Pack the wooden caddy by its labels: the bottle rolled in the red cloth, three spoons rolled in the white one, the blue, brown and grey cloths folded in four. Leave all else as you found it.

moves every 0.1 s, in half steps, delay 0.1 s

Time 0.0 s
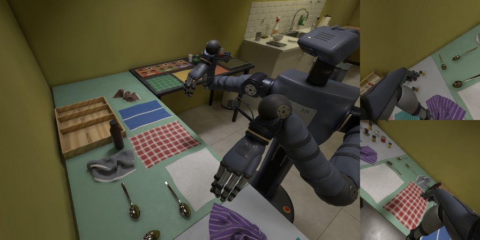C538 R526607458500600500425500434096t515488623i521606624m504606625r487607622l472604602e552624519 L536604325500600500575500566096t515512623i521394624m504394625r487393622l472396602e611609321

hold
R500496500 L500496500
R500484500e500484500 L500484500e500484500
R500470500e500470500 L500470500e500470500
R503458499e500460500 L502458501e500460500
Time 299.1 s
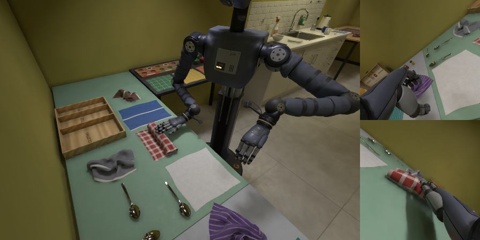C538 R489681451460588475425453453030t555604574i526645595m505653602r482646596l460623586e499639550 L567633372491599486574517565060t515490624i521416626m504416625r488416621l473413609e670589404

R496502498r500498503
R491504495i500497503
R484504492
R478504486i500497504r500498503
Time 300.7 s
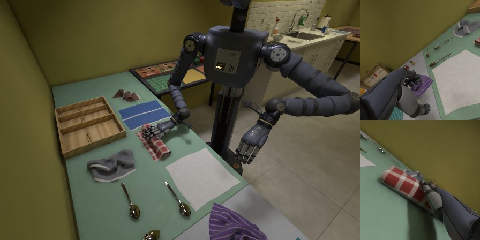C538 R471682439460588474425452453028t556605572i527643597m505653602r482644597l460625580e492639542 L567633372490599486574517565060t515490624i521416626m504416625r488416621l473413609e670589404

R472506485t500498504l500498503
R472506485l501497504
R472506485l500499501
R472508485t501497504l500501499
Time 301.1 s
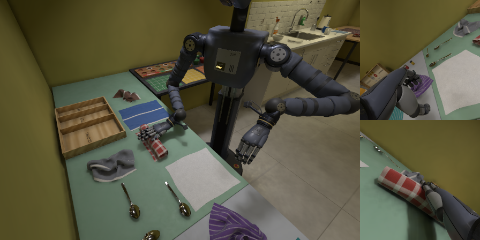C538 R466681435460588474425452453028t555605573i527643597m505653602r482644597l460622587e489639539 L567633372490599486574517565060t515490624i521416626m504416625r488416621l473413609e670589404

R472508485
R474508484t501497504
R474510484l500501498
R473508483
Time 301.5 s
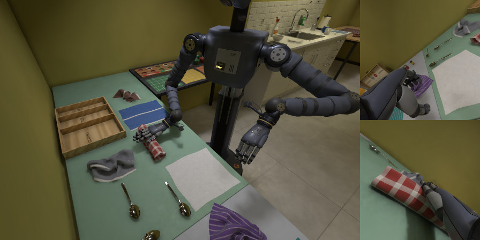C538 R459681431461588474425453454029t554604575i527643597m505653602r482644597l460623585e487638536 L567633372490599486574517565060t515490624i521416626m504416625r488416621l473413609e670589404

R474508484
R474508484l500501499
R474506484t502498502
R474506484t502499501l499502498
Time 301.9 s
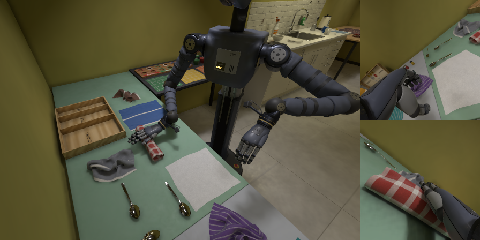C538 R454681428461588474425453453030t555603576i527643597m505653602r482644597l460622586e485638532 L567633372490599486574517565060t515490624i521416626m504416625r488416621l473413609e670589404

R473506482t502499500l499502498
R473506483
R473508483t501500499
R473506483l500499500
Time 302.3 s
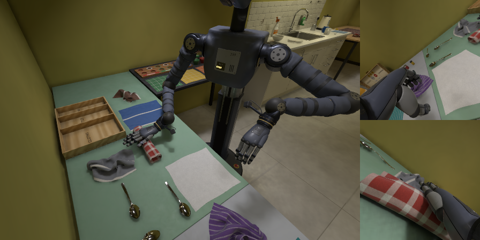C538 R448680425461588474425453453031t556602576i527643597m505653602r482644597l460624584e483637529 L567633372490599486574517565060t515490624i521416626m504416625r488416621l473413609e670589404

R474506484t501501499l500499501
R474506484
R476504485t499501499
R478504486
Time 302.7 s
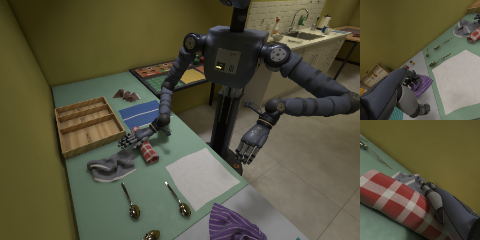C538 R443681421461589475425454453030t558603575i527643597m505653602r482644597l460623584e482637525 L567633372490599486574517565060t515490624i521416626m504416625r488416621l473413609e670589404

R482504491t498501499
R488504494
R491504495
Rt501500500
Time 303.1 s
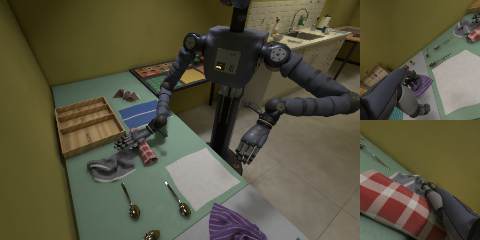C538 R439681419461589475425454453029t555604574i527643597m505653602r482644597l460623585e481636523 L567633372491599486574517565060t515490624i521416626m504416625r488416621l473413609e670589404

hold
hold
Rt501499501
R500500500500500500500
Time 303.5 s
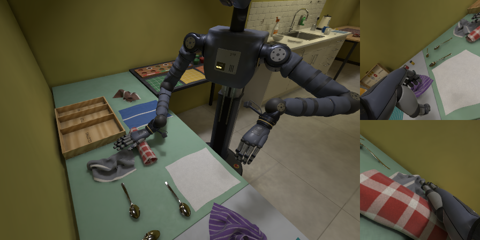C538 R439681419461589475425454453029t556604574i527643597m505653602r482644597l460623585e481636523 L567633372491599486574517565060t515490624i521416626m504416625r488416621l473413609e670589404

hold
R500500500499498502500t499500500
R501498498
R500496500
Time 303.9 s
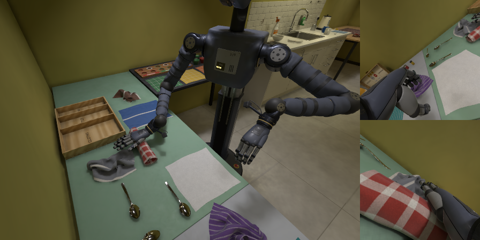C538 R439680419461589475425454452030t556604575i527643597m505653602r482644597l460623585e481636523 L567633372491599486574517565060t515490624i521416626m504416625r488416621l473413609e670589404

R500496500
hold
R500498500
hold
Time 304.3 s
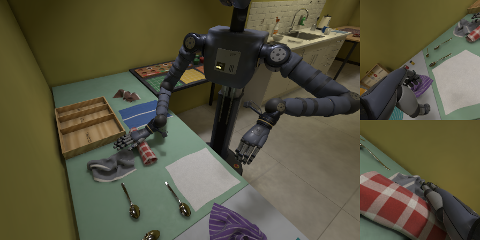C538 R439680419461588475425453452030t556604575i527643597m505653602r482644597l460623585e481636523 L567633372491599486574517565060t515490624i521416626m504416625r488416621l473413609e670589404

hold
hold
R499480502502500496500
R501458503503500490500
R503450506500498482500
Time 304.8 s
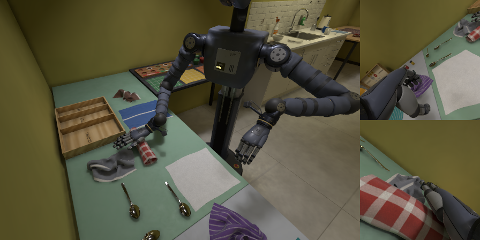C538 R439675419464590476424456452030t556604575i527643597m505653602r482644597l460623585e479635524 L567633372491599486574517565060t515490624i521416626m504416625r488416621l473413609e670589404

R507450508499496477500
R506454510498496474500
R509462509497496471500
R511466510496496469500e470476518
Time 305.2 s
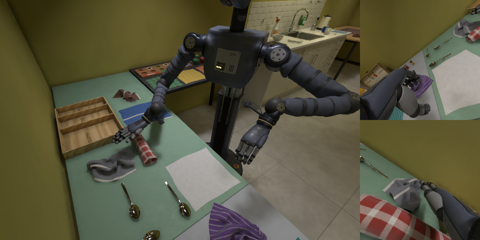C538 R442666421483595473418471450030t556603575i527643597m505653602r482644597l460623585e474631528 L567633372491599486574517565060t515490624i521416626m504416625r488416621l473413609e670589404

R511470513496496469500
R515476515497496471500
R517482516497496471500
R518486514496496473500
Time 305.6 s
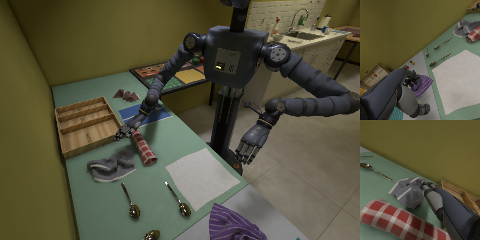C538 R446660424506595470415489448030t556603575i527643597m505653602r482644597l460623585e469627532 L567633372491599486574517565060t515490624i521416626m504416625r488416621l473413609e670589404

R514490512496496478500
R511496510498498483500
R508500506499498488500
R505500503
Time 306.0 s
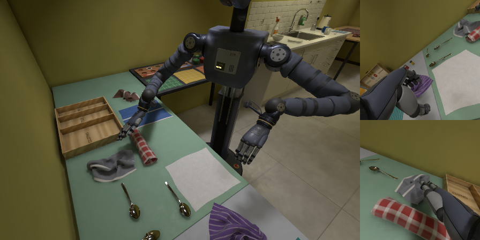C538 R449659426520593469416500446030t556603575i527643597m505653602r482644597l460623585e467625535 L567633372491599486574517565060t515490624i521416626m504416625r488416621l473413609e670589404

hold
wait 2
Rt503499501i500498502
Rt519481511i498491510m500493506r501498502l501499501
Rt521453530i497481518m500483515r502490510l502497504
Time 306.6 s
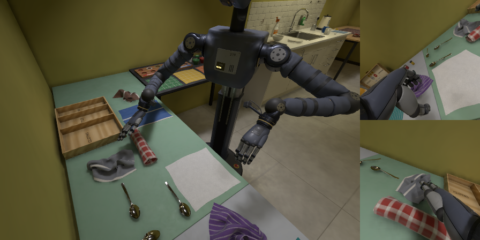C538 R449659426520593469416500446032t562599577i526641600m505652603r482644598l460623585e467625535 L567633372491599486574517565060t515490624i521416626m504416625r488416621l473413609e670589404

Rt499425543i495473521m499467520r504477518l505493508
Rt456411539i496474517m499467516r504470519l509487513
Rt442430521i498481510m500471509r503479512l510485513
Rt460462505m500485503r502485506l506490508
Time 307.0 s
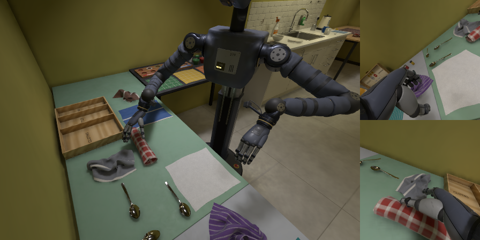C538 R449659426519593469416500446090t537506626i521609623m504613625r487615619l469611598e467625535 L567633372491599486574517565060t515490624i521416626m504416625r488416621l473413609e670589404

Rt483481497
Rt491492498r500495502l501498502
R499504502t494504500i500492502m500491500r500490501l502493504
R497512501t496511501i500488502m500488500r500487500l501490505
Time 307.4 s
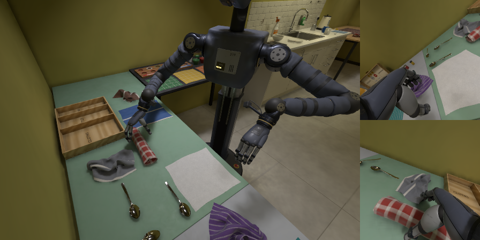C538 R449659426519593469416500446096t518489623i521606624m504606626r488607621l471605602e467625535 L567633372491599486574517565060t515490624i521416626m504416625r488416621l473413609e670589404

R496520498499500497500t499508501i500493501m500489500r500489500l501492504
R495528497t499505500i500497500m500496500
R496532498i500498500m500498500
R498534499t500504501i500499500
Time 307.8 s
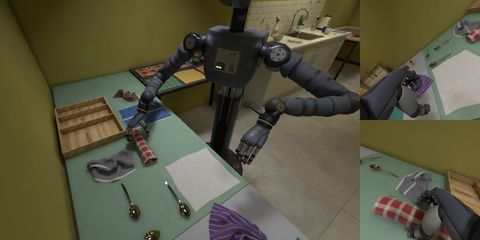C538 R448665426521593468416501446080t515500625i521595626m504594626r488594622l473594607e469626535 L567633372491599486574517565060t515490624i521416626m504416625r488416621l473413609e670589404

R500532500t500501500
R500528500t500504500
R502524501t500511500i500496501m500497500
R500518500t501519500i499491501m500495500
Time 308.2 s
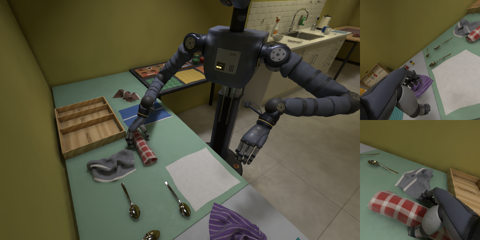C538 R448671426521593468416501446076t515503625i521595626m504594626r488594622l473594607e471628535 L567633372491599486574517565060t515490624i521416626m504416625r488416621l473413609e670589404

R500510500t500497500i500501500m500499500
Rt500488499i500503499m500502500
Rt499486499
hold
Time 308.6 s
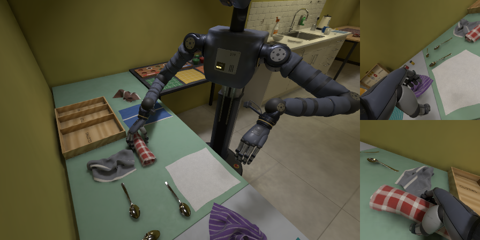C538 R448673426521593468416501446076t515502625i521593626m504593626r488594622l473594607e471628535 L567633372491599486574517565060t515490624i521416626m504416625r488416621l473413609e670589404

hold
Rt500502500m500499500r500499500l500498501
Rt500505500i500497500m500495500r500495500l500495502
Rt500505500
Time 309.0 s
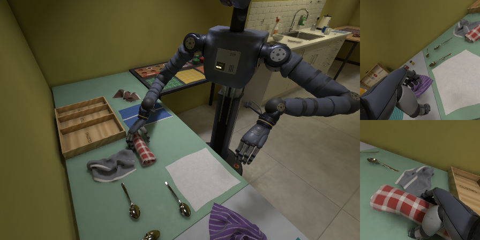C538 R448673426521593468416501446075t515502624i521593626m504591626r488592622l473592608e471628535 L567633372491599486574517565060t515490624i521416626m504416625r488416621l473413609e670589404

Rt500505500i500497500m500495500r500495500l500495501
Rt500505500i500497500m500495500r500495500l500496500
Rt500505500i500497500m500495500r500495500l500496500
Rt500504500i500497500m500495500r500495500l499496500
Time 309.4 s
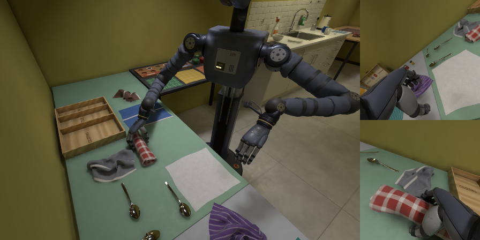C538 R448673426521593468416500446065t515508624i521589626m504586626r488586622l473586609e471628535 L567633372491599486574517565060t515490624i521416626m504416625r488416621l473413609e670589404

Rt500504500i500497500m500495500r500495500l500495500
Rt500504500i500497500m500495500r500495500l500495500
Rt500504500i500497500m500495500r500495500l500496500
Rt500504500i500496500m500494500r500495500l500495500
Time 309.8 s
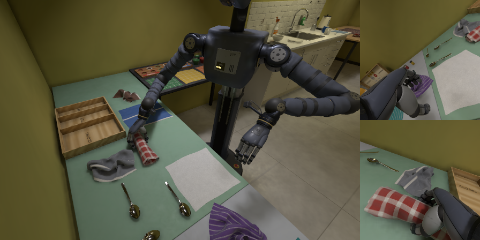C538 R448673426521593468416500446056t515512624i521586626m504580626r488580622l473580609e471628535 L567633372491599486574517565060t515490624i521416626m504416625r488416621l473413609e670589404

Rt500504500r500495500l500495500
Ri500496500m500494499r500495500l500495500
Rt500501500i500496500m500493499r500495500l500495500
Rt499501500i500496500m500498499r500495500l500495500
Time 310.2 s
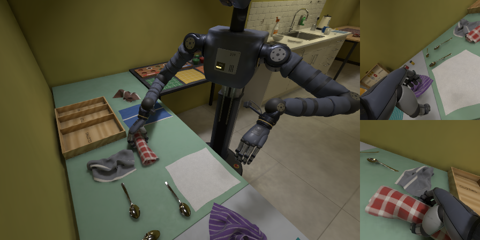C538 R448673426521593468416501446053t516510625i521581626m504577626r488575622l472574609e471628535 L567633372491599486574516565060t515490624i521416626m504416625r488416621l473413609e670589404

Rt499501500i500495500r500494500l500495500
Rt499501500i500495500r500494500l500495500
Ri500494500r500494499l500495500
Rt500501500i500494500r500493499l500495500
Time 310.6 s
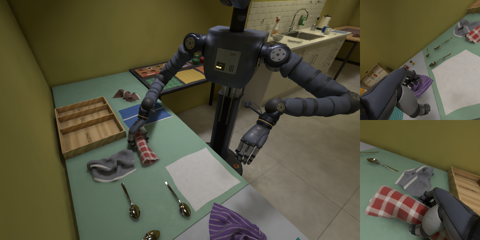C538 R448673426521593468416500446054t515507625i521577626m504576625r487570622l472569609e471628535 L567633372491599486574517565060t515490624i521416626m504416625r488416621l473413609e670589404

Ri500493499r500493499l500494500
Rt499502500i500493499l501494500
Rt499502500i500493499r501494500l501494500
Rr501494500l501493500
